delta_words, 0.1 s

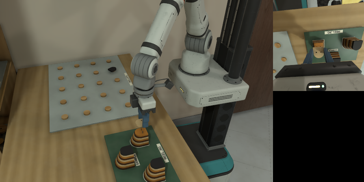R 24 594 652, 0 100 -1, 30 0 -95, 35. Base. Camera 709, 0 58 81, 100 0 0

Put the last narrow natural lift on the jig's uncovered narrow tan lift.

R left 1 down 14 near 1 tipaway 1 ccw 1 close 10 B500500500
